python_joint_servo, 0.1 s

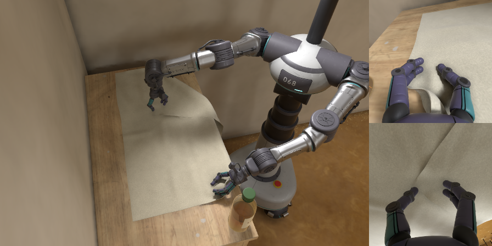R joints 111 8 -60 59 -127 76 -39, 380 -405 908, -2 1 -100, -96 29 2, 37, tips 0 -24 96, 8 24 97, -8 24 97. L joints 80 -4 84 34 93 14 -108, 560 -70 892, 70 -58 -42, -69 -68 -22, 20, tips 0 16 96, 8 -15 97, -8 -16 97. Torso joints 266. Camera 1003 78 1790, -54 -32 -78, -51 86 0
right.servo_j([1.940, 0.132, -1.042, 1.025, -2.216, 1.334, -0.674])
right.gripper.move(0.037)
right.move_thumb(0.000, -0.024, 0.096)
right.move_index(0.008, 0.024, 0.097)
right.move_middle(-0.008, 0.024, 0.097)
left.servo_j([1.405, -0.063, 1.462, 0.596, 1.623, 0.242, -1.890])
left.gripper.move(0.020)
left.move_thumb(0.000, 0.016, 0.096)
left.move_index(0.008, -0.015, 0.097)
left.move_middle(-0.008, -0.016, 0.097)
torso.move(0.266)

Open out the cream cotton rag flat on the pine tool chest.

right.servo_j([1.939, 0.133, -1.042, 1.022, -2.216, 1.334, -0.672])
right.move_thumb(0.000, -0.025, 0.096)
left.servo_j([1.399, -0.068, 1.469, 0.586, 1.631, 0.246, -1.909])
left.gripper.move(0.023)
left.move_thumb(0.000, 0.019, 0.097)
left.move_middle(-0.008, -0.015, 0.096)
